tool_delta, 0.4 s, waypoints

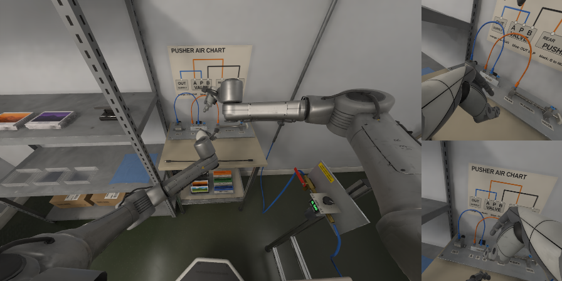R -26 360 625, -45 86 24, 8 -23 97, 22, tips 14 24 135, 16 77 136, 7 47 80, -11 44 71. L 7 558 620, 53 61 59, 74 0 -67, 17, tips 15 -27 134, 17 -74 136, 7 -47 80, -11 -43 71. Base. Head 3 44. Camera 673, 0 69 72, 100 0 0

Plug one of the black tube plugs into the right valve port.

R498504504500500500500i500500500m500500499r500500500 L500498504500500500501i500500500m500500500r500500500 B501500500
